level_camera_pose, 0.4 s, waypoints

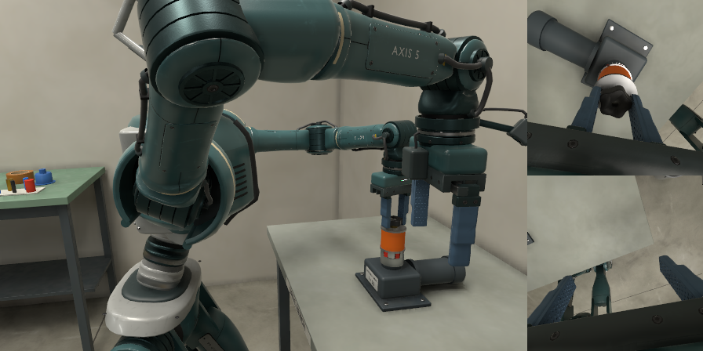R 216 200 452, 0 100 0, -2 0 -100, 110. L 300 337 847, -1 100 0, -92 -1 -38, 37. Base. Camera 523, -1 25 97, 100 3 0
R554550363500600500498500400110 L575584462499600500408499462037 B500500500

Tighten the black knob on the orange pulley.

L575584462499600500405499469031
